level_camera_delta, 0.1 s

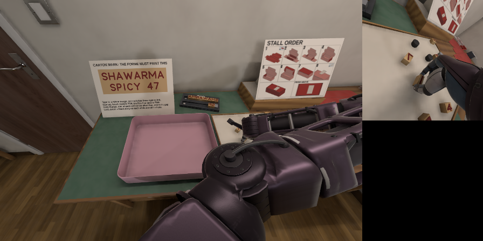R 303 487 313, 0 100 0, 78 0 63, 13, tips 13 20 104, 13 55 105, 5 37 59, -8 34 53, -17 33 48. Base. Head -49 49. Camera 524, 0 75 66, 100 0 0

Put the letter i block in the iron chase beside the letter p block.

R499473501500499500487t502520495i503482494m500500497r500500498l500500498 B500500500 E501500
